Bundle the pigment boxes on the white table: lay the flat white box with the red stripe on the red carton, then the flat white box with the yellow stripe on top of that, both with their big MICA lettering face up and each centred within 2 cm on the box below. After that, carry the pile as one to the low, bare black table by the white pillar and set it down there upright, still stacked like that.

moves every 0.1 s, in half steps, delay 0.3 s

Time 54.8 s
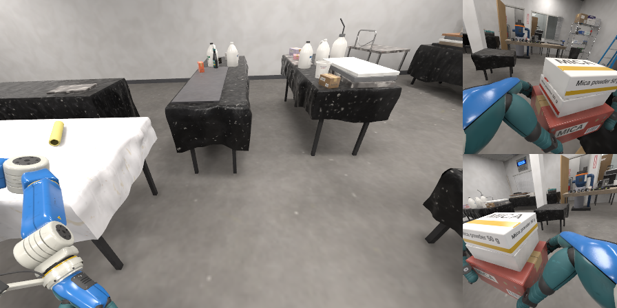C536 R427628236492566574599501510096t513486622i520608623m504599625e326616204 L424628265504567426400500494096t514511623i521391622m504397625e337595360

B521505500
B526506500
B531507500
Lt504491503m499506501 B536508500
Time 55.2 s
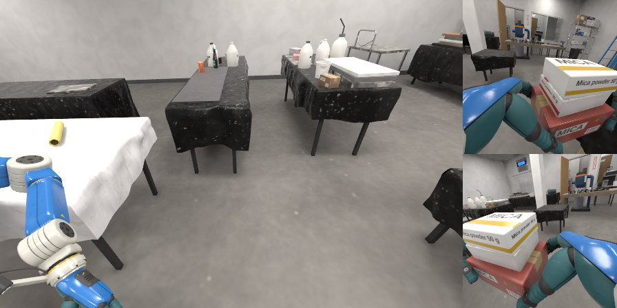C536 R429627237492567574599501510096t513486622i520608623m504599625e329615205 L427627267505567426400501494096t514511623i521391622m504397625e341595360

B541509500
B546511500
Lt504488503i500504501 B550512500
B554513500
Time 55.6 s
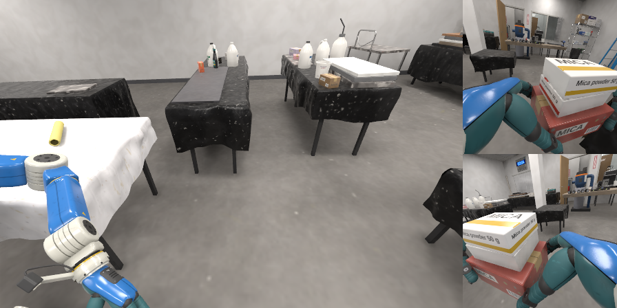C536 R442627239492567574599501510096t513486622i520608623m504599625e342615206 L439627268505567426400501494096t514512623i521391622m504397625e353595362

Rt504514504i501495502m500497501 B557513500
B560514500
B565515500
B567515500
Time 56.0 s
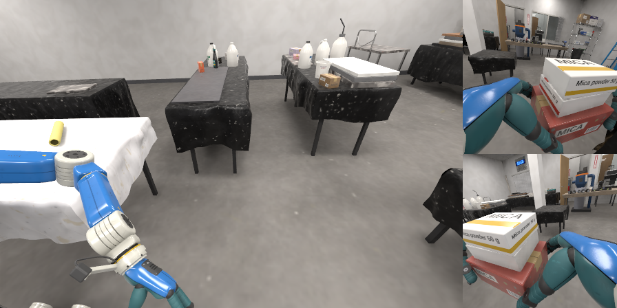C536 R462628243492567574599501510096t513486622i520608623m504599625e362615210 L460627272504567426400500494096t514511623i521391622m504397626e373595366

B569516500
B572517500
B573517500
B575517500
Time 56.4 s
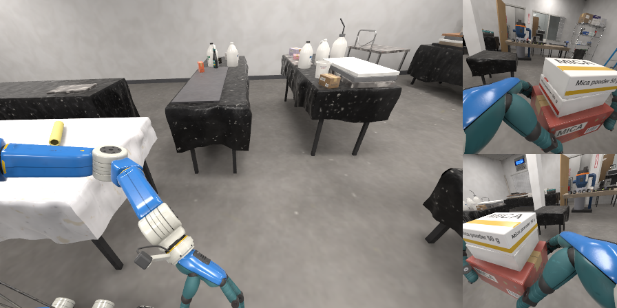C536 R488628247492567574599501510096t513486622i520608623m504599626e388615215 L486627277504567426400500494096t514511623i520391621m504397626e399595371

B577518500
B577518500
B578518500
B577518500
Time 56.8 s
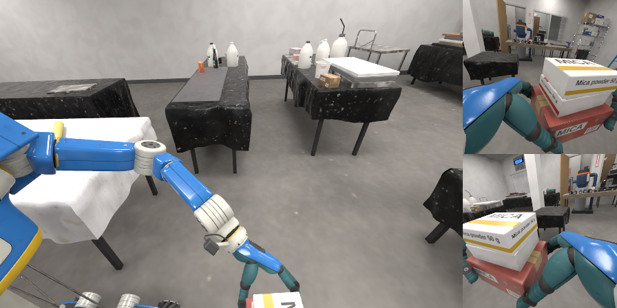C536 R519627253492567574599501510096t514486622i520608623m504599626e418615220 L516627282504567426400500494096t514511623i520391621m504397626e430595376

B578518500
R497494503 B576518500
B574517500
B573517500
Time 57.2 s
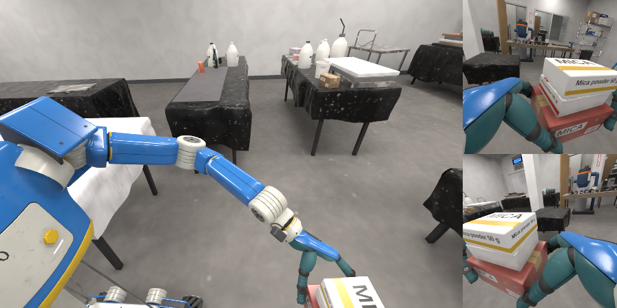C536 R551628259492567574599501510096t514487622i520609623m504599626e450615226 L548628288504567426400500494096t514511623i520391621m504397626e462595382

B572516500
B569516500
B566515500
B565515500
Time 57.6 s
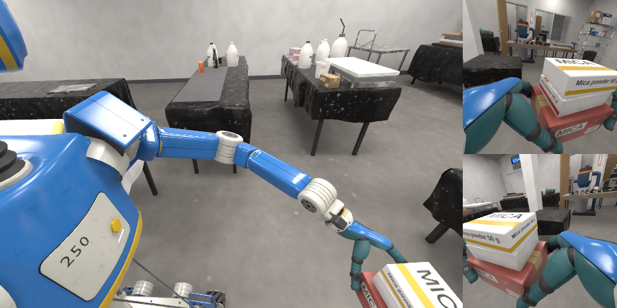C536 R582628264492567574599501510096t514487622i520609623m504599626e482615232 L580627294504567426400500494096t514511623i520391621m504397626e493595388

B561514500
Lt503491503i500504502m500507501 B556513500
B554513500
B549511500
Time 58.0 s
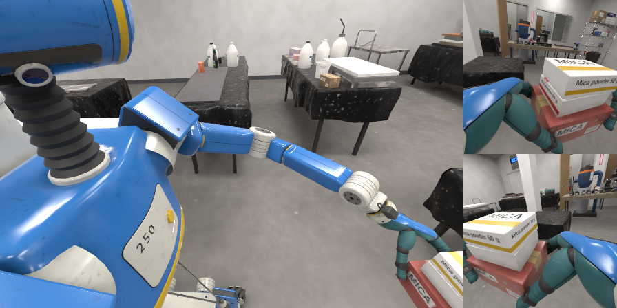C536 R610628269492567574599501510096t514487622i520609623m504599626e509615236 L607627299504567426400500494096t514511623i520391621m504397626e521595392

B544510500
B539509500
B535509500
B530507500
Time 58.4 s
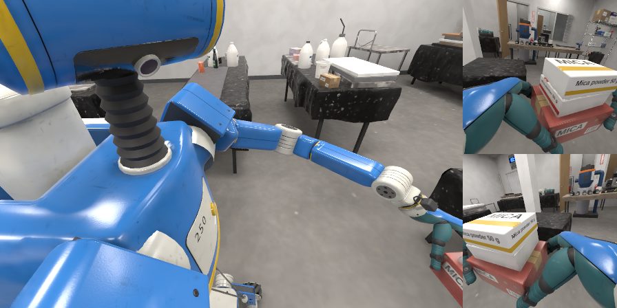C536 R632628273492567574599501510096t514487622i520609623m504599626e532615241 L630628303504567426400500495096t513514622i520390621m504397626e543595397

B526506500
B520504500
B515504500
B509502500
